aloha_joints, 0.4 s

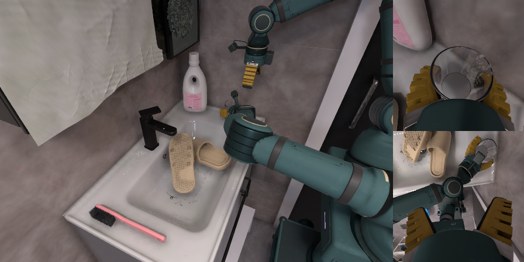R joints -2 14 6 106 -24 64 19, 490 -204 278, 0 0 -100, 0 -100 0, 87. L joints -5 86 45 85 21 -26 90, 583 -321 54, 50 -73 -46, -83 -56 0, 63. Torso joints 109. Camera 363 525 613, 34 -71 -62, -91 -42 -2
[-0.085, 1.502, 0.777, 1.478, 0.374, -0.456, 1.567, 0.73, -0.030, 0.244, 0.099, 1.857, -0.414, 1.123, 0.323, 1.00, 0.109]

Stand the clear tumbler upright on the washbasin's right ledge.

[-0.112, 1.528, 0.762, 1.427, 0.392, -0.437, 1.560, 0.46, -0.031, 0.243, 0.099, 1.858, -0.414, 1.123, 0.323, 1.00, 0.109]
